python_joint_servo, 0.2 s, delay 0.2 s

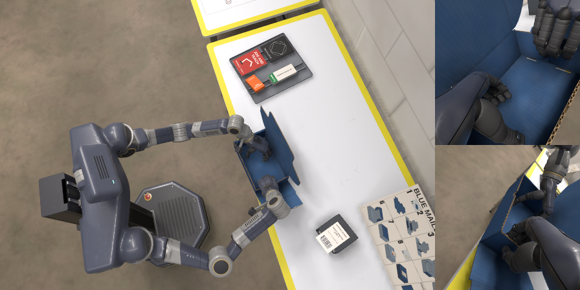R joints 22 76 -64 50 96 -84 -74, 600 -94 853, 9 1 -100, -10 99 0, 0, tips 18 51 118, 22 64 123, 4 64 121, -13 79 122, -28 80 109. L joints 14 51 -33 69 44 -78 4, 616 67 821, -14 -27 -95, -92 39 3, 63, tips 14 4 124, 20 -74 125, 4 -73 125, -11 -71 120, -27 -76 109. Torso joints 466. Base. Camera 468 -375 2353, -1 34 -94, 96 -25 -10
right.servo_j([0.380, 1.319, -1.114, 0.866, 1.673, -1.469, -1.297])
right.gripper.move(0.000)
right.move_thumb(0.018, 0.051, 0.118)
right.move_index(0.022, 0.064, 0.123)
right.move_middle(0.004, 0.064, 0.121)
right.move_ring(-0.013, 0.079, 0.122)
right.move_little(-0.028, 0.080, 0.109)
left.servo_j([0.248, 0.893, -0.570, 1.208, 0.762, -1.357, 0.068])
left.gripper.move(0.063)
left.move_thumb(0.014, 0.004, 0.124)
left.move_index(0.020, -0.074, 0.125)
left.move_middle(0.004, -0.073, 0.125)
left.move_ring(-0.011, -0.071, 0.120)
left.move_little(-0.027, -0.076, 0.109)
torso.move(0.466)
base.move(0.000, 0.000, 0.000)

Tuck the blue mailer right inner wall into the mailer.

right.servo_j([0.482, 1.257, -1.138, 1.099, 1.608, -1.411, -1.085])
right.move_thumb(0.025, 0.075, 0.101)
right.move_index(0.022, 0.057, 0.121)
right.move_middle(0.005, 0.058, 0.120)
right.move_ring(-0.013, 0.078, 0.122)
left.servo_j([0.253, 0.904, -0.564, 1.159, 0.841, -1.390, -0.063])
left.move_thumb(0.014, 0.003, 0.125)
left.move_middle(0.004, -0.076, 0.127)
left.move_ring(-0.018, -0.080, 0.122)
left.move_little(-0.028, -0.076, 0.109)
torso.move(0.465)
